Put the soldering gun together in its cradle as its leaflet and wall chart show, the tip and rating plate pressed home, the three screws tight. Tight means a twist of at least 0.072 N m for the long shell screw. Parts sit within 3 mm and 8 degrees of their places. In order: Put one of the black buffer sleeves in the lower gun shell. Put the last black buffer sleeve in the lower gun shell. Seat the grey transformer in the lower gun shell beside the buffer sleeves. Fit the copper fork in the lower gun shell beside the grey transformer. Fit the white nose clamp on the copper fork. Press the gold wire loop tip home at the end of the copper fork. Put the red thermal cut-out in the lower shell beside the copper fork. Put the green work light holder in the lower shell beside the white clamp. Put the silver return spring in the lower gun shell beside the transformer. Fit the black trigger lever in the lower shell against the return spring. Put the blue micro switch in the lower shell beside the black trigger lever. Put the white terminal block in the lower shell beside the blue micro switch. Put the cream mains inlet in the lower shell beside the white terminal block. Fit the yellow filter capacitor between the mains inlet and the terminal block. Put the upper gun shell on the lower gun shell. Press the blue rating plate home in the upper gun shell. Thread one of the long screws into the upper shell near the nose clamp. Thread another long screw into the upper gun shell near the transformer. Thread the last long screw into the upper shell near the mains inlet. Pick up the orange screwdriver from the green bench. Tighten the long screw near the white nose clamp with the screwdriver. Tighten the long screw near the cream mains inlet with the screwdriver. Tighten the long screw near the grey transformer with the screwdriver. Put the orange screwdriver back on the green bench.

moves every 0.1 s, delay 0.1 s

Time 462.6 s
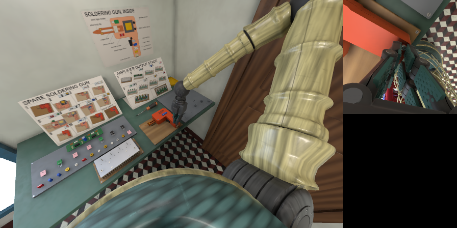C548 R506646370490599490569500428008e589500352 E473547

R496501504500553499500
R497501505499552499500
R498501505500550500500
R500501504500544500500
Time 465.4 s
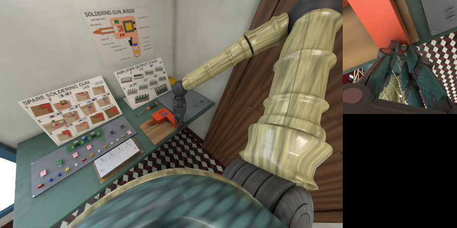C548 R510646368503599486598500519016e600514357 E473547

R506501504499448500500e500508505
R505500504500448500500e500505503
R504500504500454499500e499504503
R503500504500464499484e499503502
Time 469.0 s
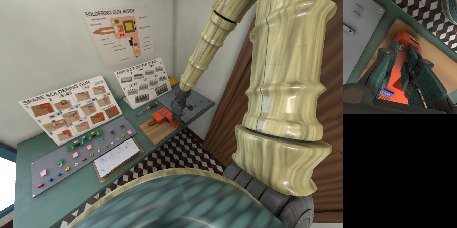C548 R506646374488599506450500414016e551479342 E473547

R498500497500476500500
R498500495500464500500
R499500494500456501500e567531516
R500500493500452501500e571539516
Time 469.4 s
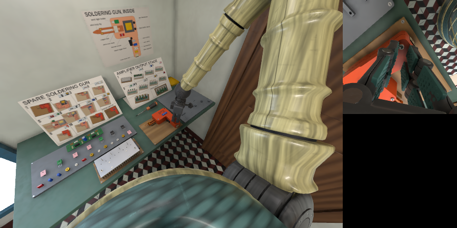C548 R505646372487599500497500400016e572487348 E473547

R502500493500449501500
R502500494499448501500
R503500494499448500500
R504501494500449500500e526530510
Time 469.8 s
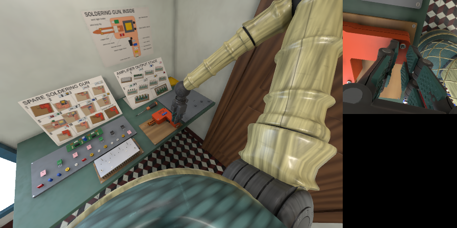C548 R506646369490599490569499427016e593503353 E473547

R505501496500448501500e521527508
R507500497499447500500e514522507
R507500498499447500500e508518507
R506500500499447500500e504513507
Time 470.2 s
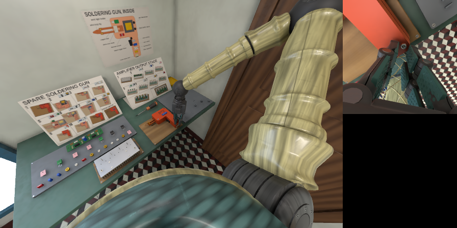C548 R509646368500599486600500499016e600513356 E473547

R507500501500447500500e501509505
R507501503500447500500e500508505
R505500504499447500500e500507504
R504500505499451500500e499505503
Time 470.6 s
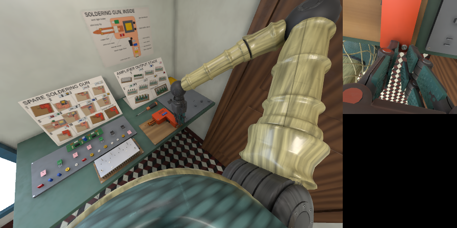C548 R512646369510599490570500572016e601517358 E473547

R503500504500459500500e499503502
R502500503500471500484e498503502
R500500502500486500500
hold
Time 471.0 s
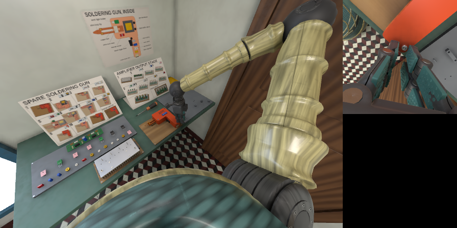C548 R513646371514599495532501595008e601518359 E473547

R499500498
hold
hold
R498500496500515500500
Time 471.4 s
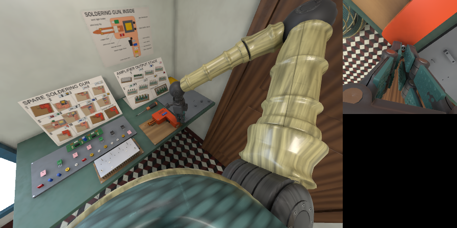C548 R513646371514599495532500595008e601518359 E473547

R497500494500531500500
R495500493500542500500e502497498
R494500493500550500500e502498498
R493500493500555500500e501495497
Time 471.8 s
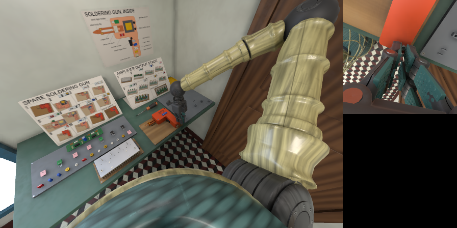C548 R512646369509599489579500561008e601517358 E473547

R492500494500556500500e500493496
R491500496500555500500e498490495
R491500497500555500500e495487494
R491500499500555500500e492484494
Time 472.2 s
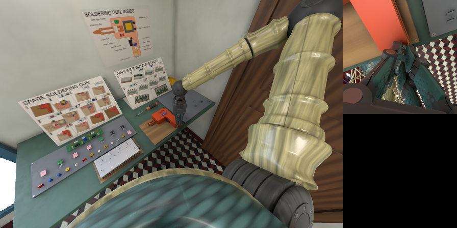C548 R509646368498599487599500483008e600512356 E473547

R492500500499554500500e489481494
R493500501499552500500e483478493
R493500502499551500500e477474492
R495500503499552500500e468469492
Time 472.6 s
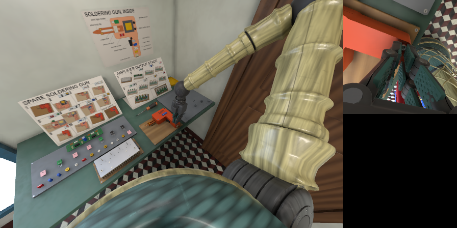C548 R506646370489599492558500419008e593502353 E473547

R496500504500553500500e457464490
R497500504500552500500e446461488
R499500504499550500500e437462486
R500500503499547500500e432466485
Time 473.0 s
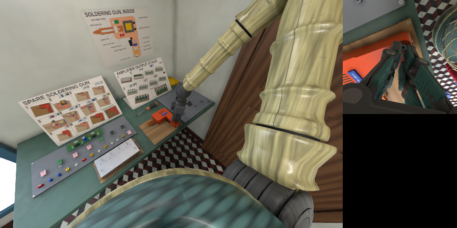C548 R505647373485599502486500401008e571487348 E473547

R500500502499542499500
R501500501500532499500
R500500499500518500500
hold
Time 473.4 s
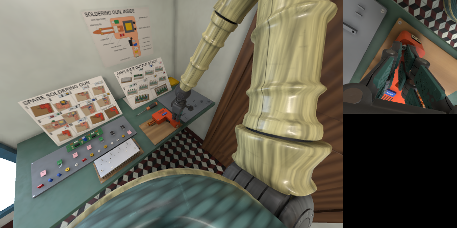C548 R506646375488599509445501417008e551478342 E473547

hold
R499500497499501500514
R499500497499501500508
hold
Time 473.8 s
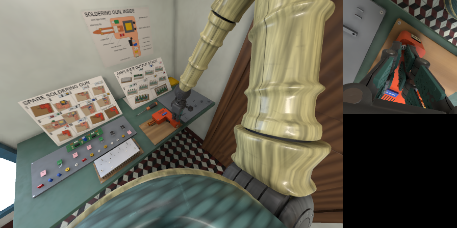C548 R506646375489599508444500417015e550478342 E473547

R499501499
R499501500500500500500
R498500498500489500500
R498500496500475501500
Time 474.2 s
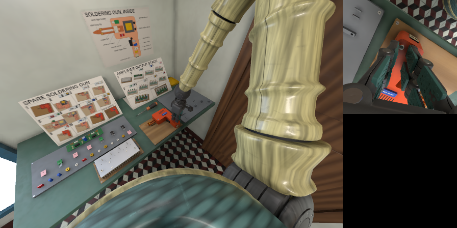C548 R506646374489599507450500414017e554479343 E473547

R499500495500464501500e563525514
R499500494500458501500
R499500494499455501500
R500500493499452500500
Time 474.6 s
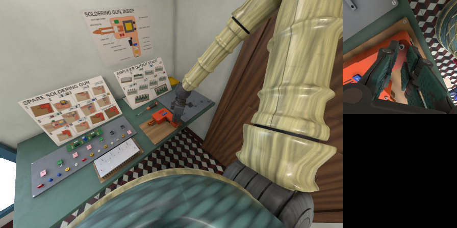C548 R505646372486599499508500400016e581492349 E473547

R502500493500451500500
R503500494500451501500e537535509
R503500495499451500500e530534510
R505501495499450500500
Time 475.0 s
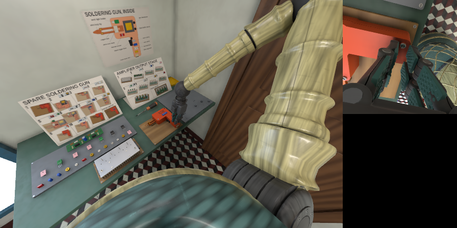C548 R507646369491599489574500433016e597507354 E473547

R506500497500449500500
R506500497500447500500e509519507
R506501499499446500500
R508501501499446500500
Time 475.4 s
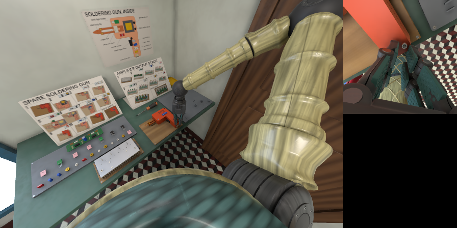C548 R510646368501599486600500507016e602515357 E473547

R507500502500446500500e501508504
R506500502500446500500e500508504
R505500504500447500500e499505504
R504500505500453500500e499503503
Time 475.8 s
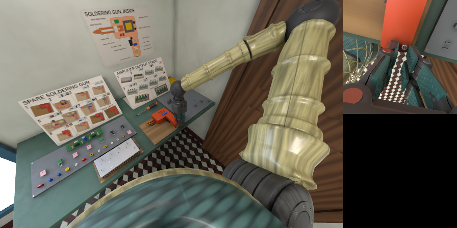C548 R513646370511599491563500578016e602518358 E473547

R502500505499463500484e499503502
R501500502500479499500e499502501
R500500501500493500500
hold
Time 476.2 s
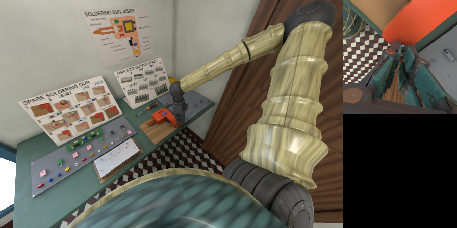C548 R513646371513599495532500595008e602519359 E473547

R499500498500500500500
hold
hold
R498499496500515500500
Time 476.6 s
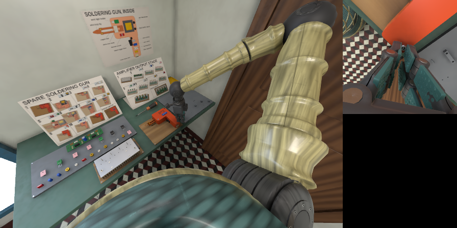C548 R513646371514599496531500595008e602519359 E473547

R497499494499532500500
R495499493499545500500e500497499
R494500492500553500500e501496498
R493500493500556500500e501494496
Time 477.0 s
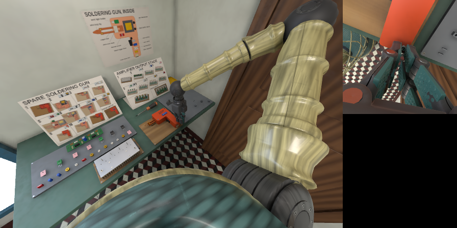C548 R512647369508599488581500559008e602518358 E473547

R492500494500557500500e500493495
R491500496500557500500e498490495
R491500497500556500500e495486494
R491500499499554500500e493485494
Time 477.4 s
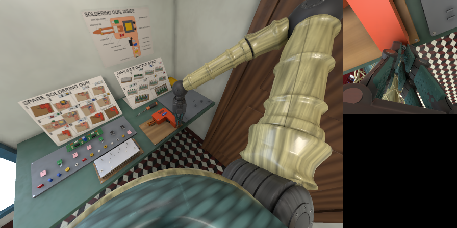C548 R508646368497599487598500479008e601513356 E473547

R492500500499553500500e489482494
R493500502499552500500e484478494
R494500503499551500500e477474493
R495500503500551499500e469470492
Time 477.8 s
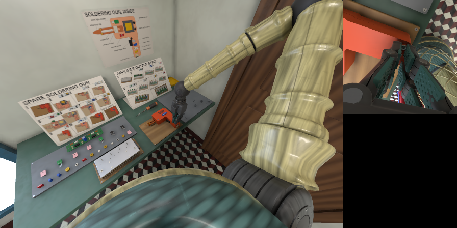C548 R506646370488599492555500417008e594504353 E473547

R496500504500551499500e460465490
R498500504499550500500e450462489
R499500504499549500500e441462487
R500500503500548499500e431463485
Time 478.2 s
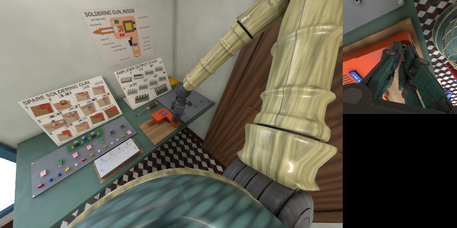C548 R505646373485599502485500401008e574488348 E473547

R501500502500545499500
R502500501499540500500
R501500500499528500500
R500500498499514500500
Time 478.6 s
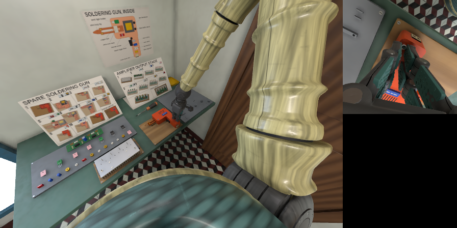C548 R506646375489599509435500424008e550478342 E473547

hold
hold
R499500496499501500514
R499500496499501500508
